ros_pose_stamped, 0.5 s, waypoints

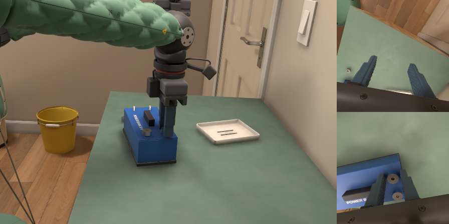R 679 -403 84, 0 0 -100, 19 -98 0, 29. L 716 19 203, -1 0 -100, 98 20 -1, 60. Camera 598 -1126 416, 11 92 -38, 99 -9 7
right_pose: {position: {x: 0.6791, y: -0.4034, z: 0.0842}, orientation: {x: -0.995, y: -0.098, z: -0.001, w: 0.001}}
right_gripper: {position: 0.0287}
left_pose: {position: {x: 0.7163, y: 0.0194, z: 0.2028}, orientation: {x: -0.634, y: -0.774, z: 0.001, w: 0.002}}
left_gripper: {position: 0.0602}

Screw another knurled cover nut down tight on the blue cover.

right_pose: {position: {x: 0.6785, y: -0.4033, z: 0.0834}, orientation: {x: -0.811, y: -0.585, z: -0.002, w: 0.001}}
left_pose: {position: {x: 0.7164, y: 0.0193, z: 0.2026}, orientation: {x: -0.634, y: -0.774, z: 0.001, w: 0.003}}
